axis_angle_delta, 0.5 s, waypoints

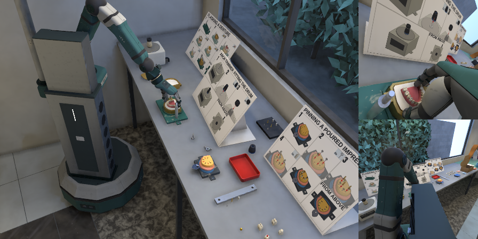R -68 -510 854, 6 -6 -100, -38 -93 3, 58, tips 14 10 124, 21 74 125, 3 91 126. Base. Camera -1431 -755 1940, 75 11 -66, 15 -99 0

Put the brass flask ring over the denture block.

position: -0.1 -0.2 -0.1; gripper: 6.5; thumb: 0.1 -0.3 0.0; index: 0.0 1.3 0.0; middle: 0.1 -0.5 -0.1
base: 0.0 0.0 0.0
